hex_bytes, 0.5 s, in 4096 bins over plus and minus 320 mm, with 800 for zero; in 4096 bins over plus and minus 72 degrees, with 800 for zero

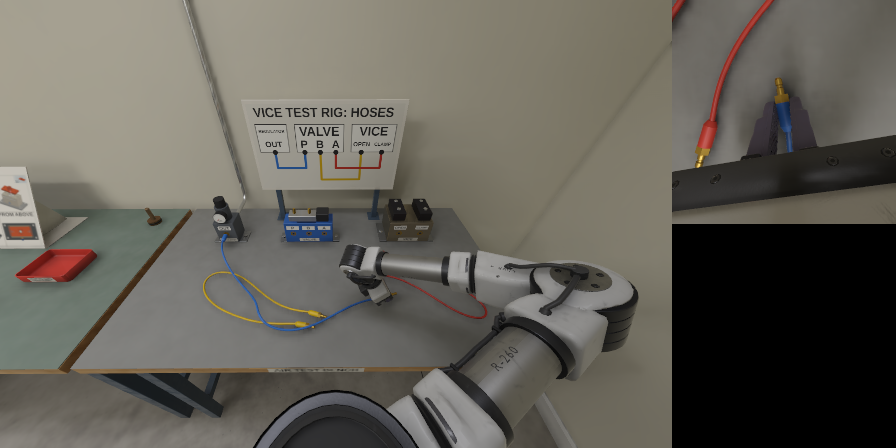R 154 607 384, 48 87 14, 27 0 -96, 14. Base. Head 0 40. Camera 622, 0 64 76, 100 0 0

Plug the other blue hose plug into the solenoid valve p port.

81C7DE782800800800FFF800800800800800
